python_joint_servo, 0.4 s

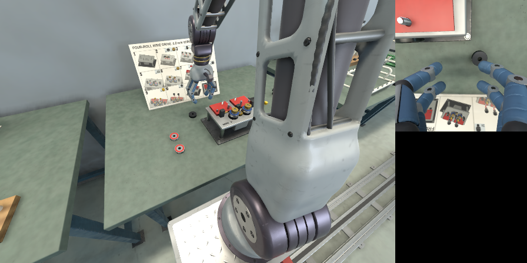R joints 8 17 110 -1 53 -98, 796 -74 96, 0 -1 -100, 0 100 -1, 57, tips 18 -37 147, 18 36 147, -18 35 146, -18 -35 146. Torso joints 292. Base. Head -24 48. Camera 316 158 443, 61 -27 -74, -41 -91 0
arm.servo_j([0.147, 0.305, 1.922, -0.014, 0.917, -1.708])
arm.gripper.move(0.057)
arm.move_thumb(0.018, -0.037, 0.147)
arm.move_index(0.018, 0.036, 0.147)
arm.move_middle(-0.018, 0.035, 0.146)
arm.move_ring(-0.018, -0.035, 0.146)
torso.move(0.292)
base.move(0.000, 0.000, 0.000)
head.move(-0.420, 0.836)

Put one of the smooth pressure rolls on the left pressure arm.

arm.servo_j([0.051, 0.367, 1.932, -0.004, 0.842, -1.627])
arm.gripper.move(0.050)
arm.move_thumb(0.018, -0.034, 0.147)
arm.move_index(0.018, 0.033, 0.147)
arm.move_middle(-0.018, 0.033, 0.146)
arm.move_ring(-0.018, -0.033, 0.146)
head.move(-0.423, 0.836)
